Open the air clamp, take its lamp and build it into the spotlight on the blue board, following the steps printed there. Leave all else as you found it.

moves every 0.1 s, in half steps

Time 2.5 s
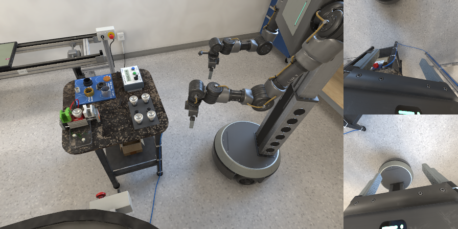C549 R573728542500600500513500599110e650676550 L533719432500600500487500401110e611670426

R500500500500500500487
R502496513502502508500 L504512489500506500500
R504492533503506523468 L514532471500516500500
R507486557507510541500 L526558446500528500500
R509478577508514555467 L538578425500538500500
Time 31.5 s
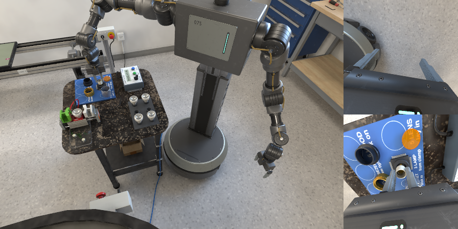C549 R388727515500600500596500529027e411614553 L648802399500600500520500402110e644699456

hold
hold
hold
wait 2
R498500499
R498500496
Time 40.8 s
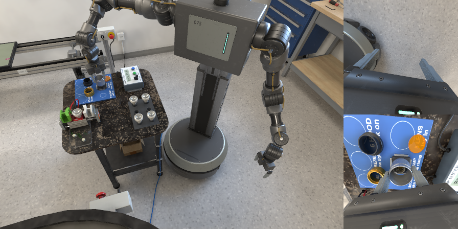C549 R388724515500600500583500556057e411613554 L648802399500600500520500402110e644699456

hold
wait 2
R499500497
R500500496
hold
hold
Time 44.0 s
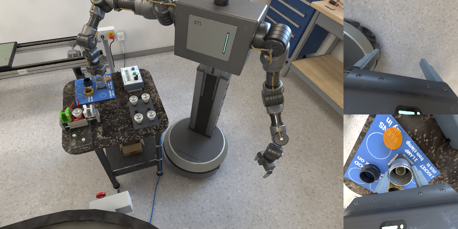C549 R388728515500600500593500463057e411615553 L648802399500600500520500402110e644699456

R502502501500610500500
R502502501500610500500
R502502501501610498500
R502502501501610498500
R502502501500610500500
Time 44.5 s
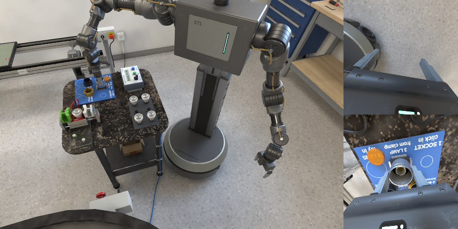C549 R388728515500600500526500404057e411615553 L648802399500600500520500402110e644699456

R503502499500610500500
R503502499500610500500
R503502499500610500500
R501502498500608500500
R501502498501608498500
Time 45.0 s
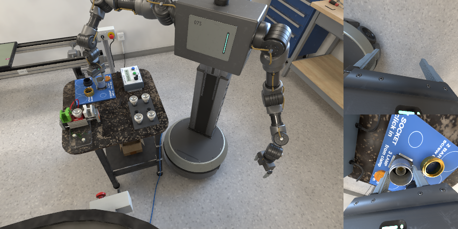C549 R388728515500600500447500415057e411615553 L648802399500600500520500402110e644699456

R501502498501610498500
R501502498500610500500
R501502498500608500500
R501502498500608500500
R501502498500610500500
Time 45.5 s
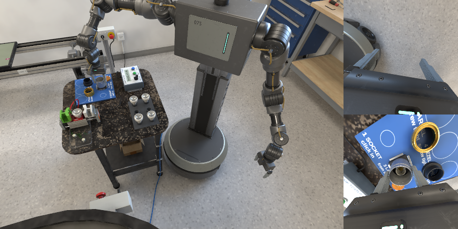C549 R388728515500600500400500500057e411615553 L648802399500600500520500402110e644699456

R499502497500610500500
R499502497500608500500
R499502497500608500500
R499502497500610500500
R499502497500610500500
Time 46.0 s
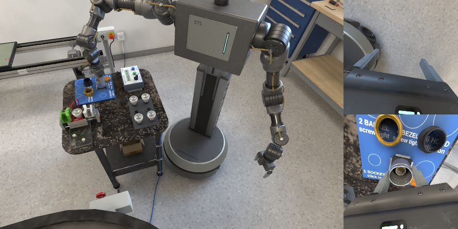C549 R388728515500600500439500579057e410615552 L648802399500600500520500402110e644699456

R498502499500610500500
R498502499500608500500
R498502499500600500500
R498502499500564500500
R498502499500528500500
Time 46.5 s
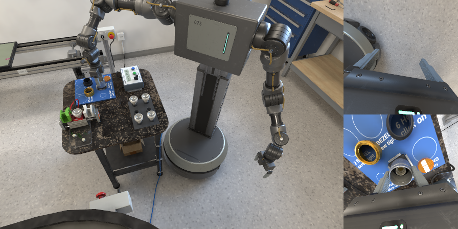C549 R388728515500600500508500600057e410615552 L648802399500600500520500402110e644699456

R500502500
hold
R500502500500500500515
R500502500500500500508
hold
